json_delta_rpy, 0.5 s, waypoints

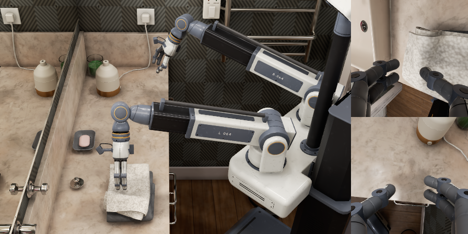R 711 80 193, 35 31 -88, 80 -58 11, 42, tips 0 -30 145, 12 29 147, -12 29 147. L 317 632 153, -36 35 -86, 61 -61 -51, 30, tips 0 24 146, 12 -23 147, -12 -23 147. Camera -540 1280 1308, 53 -56 -63, -72 -70 1

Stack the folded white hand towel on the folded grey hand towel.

{"right": {"position": {"x": 0.0, "y": 0.2, "z": 0.1}, "thumb": {"thumb_x": 0.0, "thumb_y": -0.6, "thumb_z": 0.0}, "index": {"index_x": 0.0, "index_y": -0.1, "index_z": 0.1}, "middle": {"middle_x": 0.0, "middle_y": 0.5, "middle_z": -0.3}}, "left": {"position": {"x": 11.0, "y": 62.7, "z": -8.2}, "rotation": {"roll": -15.7, "pitch": -15.8, "yaw": 2.2}, "grip": 0.23, "thumb": {"thumb_x": 0.0, "thumb_y": -0.2, "thumb_z": 0.0}, "index": {"index_x": 0.0, "index_y": -0.8, "index_z": 0.0}, "middle": {"middle_x": 0.0, "middle_y": 0.4, "middle_z": 0.1}}}
